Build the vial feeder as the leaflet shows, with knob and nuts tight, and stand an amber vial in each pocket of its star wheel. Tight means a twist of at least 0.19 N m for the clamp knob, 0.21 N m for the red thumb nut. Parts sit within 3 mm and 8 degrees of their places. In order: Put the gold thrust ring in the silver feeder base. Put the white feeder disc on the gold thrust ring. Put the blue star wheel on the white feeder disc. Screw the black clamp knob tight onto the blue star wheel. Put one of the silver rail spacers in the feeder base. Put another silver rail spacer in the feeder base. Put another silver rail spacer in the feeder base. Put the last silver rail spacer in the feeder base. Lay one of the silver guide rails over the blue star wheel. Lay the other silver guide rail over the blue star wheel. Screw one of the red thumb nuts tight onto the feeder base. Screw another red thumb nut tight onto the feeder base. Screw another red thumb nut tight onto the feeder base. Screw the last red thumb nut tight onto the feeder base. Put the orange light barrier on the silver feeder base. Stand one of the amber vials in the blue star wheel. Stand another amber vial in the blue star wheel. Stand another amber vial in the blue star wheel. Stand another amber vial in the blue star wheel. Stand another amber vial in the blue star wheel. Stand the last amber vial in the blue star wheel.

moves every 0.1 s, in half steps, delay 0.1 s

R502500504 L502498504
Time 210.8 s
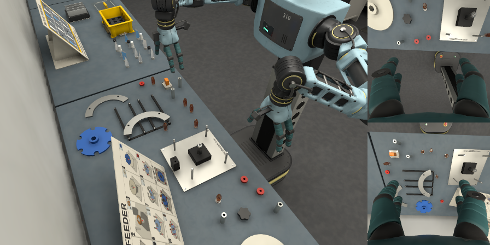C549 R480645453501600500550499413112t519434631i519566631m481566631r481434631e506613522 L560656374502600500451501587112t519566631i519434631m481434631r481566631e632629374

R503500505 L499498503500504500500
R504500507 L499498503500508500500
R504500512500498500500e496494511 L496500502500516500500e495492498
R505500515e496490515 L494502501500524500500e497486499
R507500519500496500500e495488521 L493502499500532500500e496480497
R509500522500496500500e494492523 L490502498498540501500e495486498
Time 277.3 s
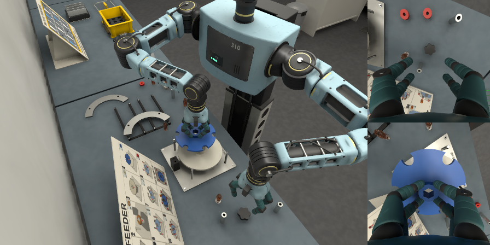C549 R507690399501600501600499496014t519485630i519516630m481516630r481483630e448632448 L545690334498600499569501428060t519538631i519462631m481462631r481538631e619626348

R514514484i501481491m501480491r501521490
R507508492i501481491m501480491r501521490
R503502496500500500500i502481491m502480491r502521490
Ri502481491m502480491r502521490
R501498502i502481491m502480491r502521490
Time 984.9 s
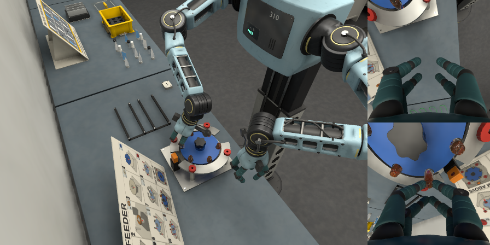C549 R488695399469594512463500407008t518489631i519513631m481506630r481494630e488615460 L545682352500600499598500520028t519522631i519478632m481478631r481522631e616606330

R500504504
R502506504
R502506504
R501510502
R501510502
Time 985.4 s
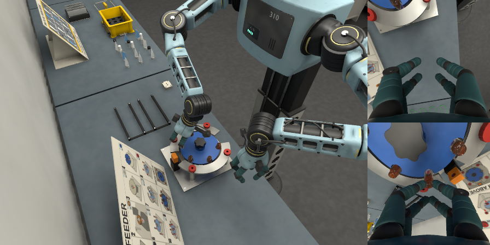C549 R487696399469594512463500407008t518489631i519513631m481506630r481494630e488615460 L545682352500600499598500520028t519522631i519478632m481478631r481522631e616606330

R501512502
R500498504
R500496504
hold
hold
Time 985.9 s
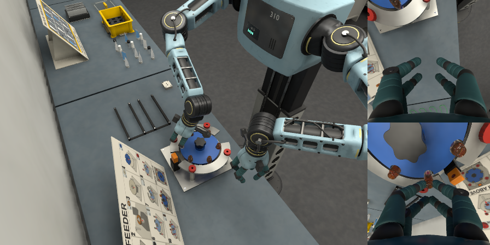C549 R487696399469594512463500407008t518489631i519513632m481506630r481494630e488616460 L545682352500600499598500520028t519522631i519478632m481478631r481522631e616606330

hold
hold
R501496502
R499494503
hold
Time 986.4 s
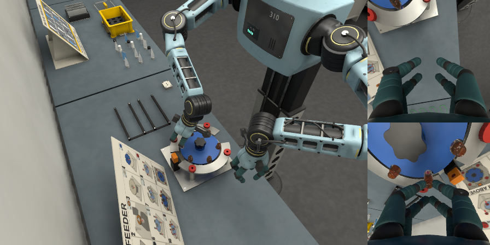C549 R487696399469594512463500407008t518489631i519513632m481506630r481494630e488616460 L545682352500600499598500520028t519522631i519478632m481478631r481522631e616606330

hold
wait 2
R504498503
hold
hold
Rt501504498i499490496
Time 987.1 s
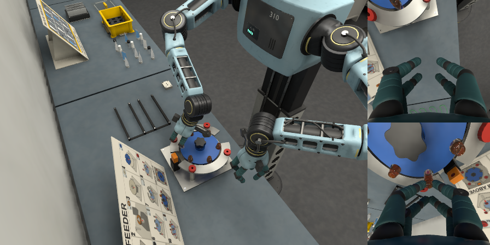C549 R487696399469594512463500407008t518489631i519513631m481506630r481494630e488615460 L545682352500600499598500520028t519522631i519478632m481478631r481522631e616606330

hold
hold
hold
R501500502i499492496
hold
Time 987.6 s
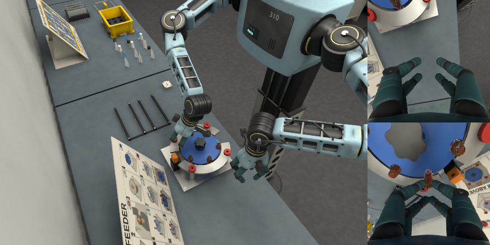C549 R488696399469594512463500407008t519488631i519512631m481506630r481494630e488615460 L545682352500600499598500520028t519522631i519478632m481478631r481522631e616606330

R503502501
hold
hold
R500502504
R499504503
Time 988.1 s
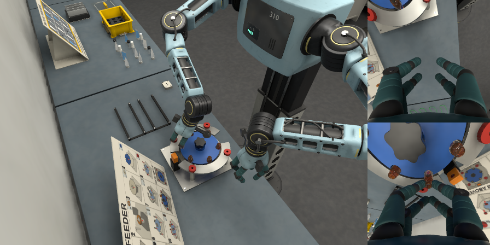C549 R488696399469594512463500407007t519488631i519512630m481506630r481494630e488615460 L545682352500600499598500520028t519522631i519478632m481478631r481522631e616606330

hold
R501498502
R502498504
hold
hold
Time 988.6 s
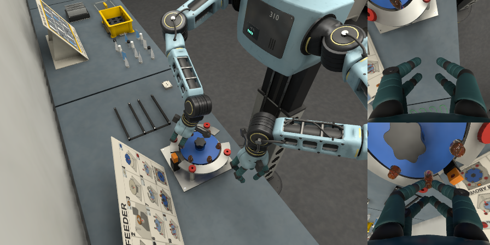C549 R488696399469594512463500407007t519488631i519512630m481506630r481494630e488616460 L545682352500600499598500520028t519522631i519478632m481478631r481522631e616606330

hold
hold
hold
R501500502500498500500t499505498i500493498
R501500502500494500500
R501502502500490500500
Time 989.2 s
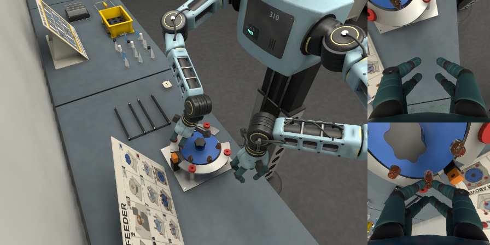C549 R488696399469594512464500407008t519488630i519512630m481506630r481494630e488616460 L545682352500600499598500520028t519522631i519478632m481478631r481522631e616606330

R501502502500488500500
R501502502500488500500
R501502502500488500500
R501502502500486500500
R501498502500502500500
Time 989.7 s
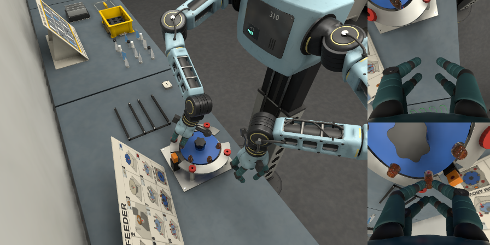C549 R488696398468594510471500404008t518489630i519512631m481506630r481494630e488615460 L545682352500600499598500520028t519522631i519478632m481478631r481522631e616606330

hold
hold
hold
hold
R500500504
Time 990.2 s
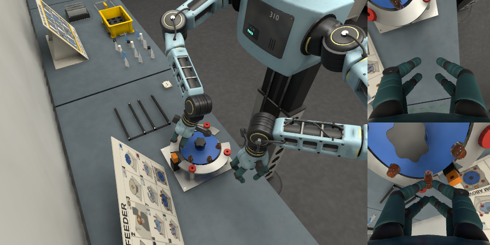C549 R488696398468594510469500405007t518489630i519512631m481506630r481494630e488615460 L545682352500600499598500520028t519522631i519478632m481478631r481522631e616606330

hold
R500496504
R502492504500498500500
R501490502500494500500
R501492502500488500500
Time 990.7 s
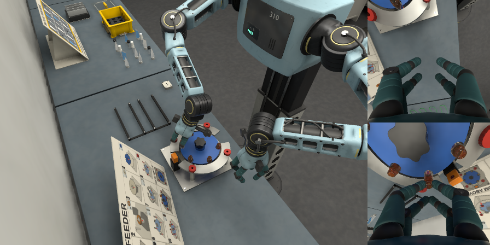C549 R488696398468594510470500405008t518489630i519512631m481506630r481494630e488615460 L545682352500600499598500520028t519522631i519478632m481478631r481522631e616606330

R500492500500484500500
R500494500500482500500
R500492500500480500500
R501494502500482500500
hold
